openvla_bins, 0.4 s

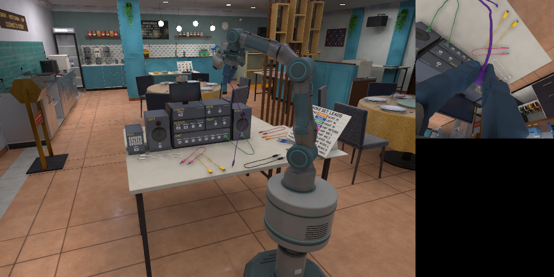R 98 -314 1406, -19 83 53, -72 25 -65, 10. Base. Camera 1511, -1 -93 -36

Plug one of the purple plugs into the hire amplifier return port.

130 134 133 128 130 128 17 128 128 128
